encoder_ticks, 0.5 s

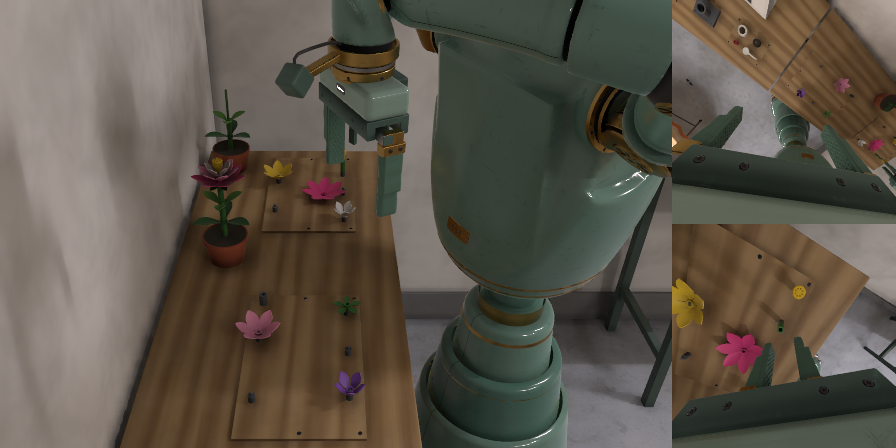R joints 68 122 -121 114 -111 40 58, 70 -570 100, 0 -1 -100, -97 -24 0, 28. L joints 137 37 -111 98 160 -112 93, 436 180 488, 0 0 -100, 0 -100 0, 110. Torso joints 382. Base. Camera 736 739 858, -36 -74 -56, -90 43 1
2822,3437,666,3341,789,2502,2713,28,3612,2464,790,3167,3871,770,3107,110,382,0,0,2048

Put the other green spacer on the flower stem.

2853,3376,605,3282,798,2458,2734,28,3612,2463,790,3166,3871,770,3107,110,382,0,0,2048
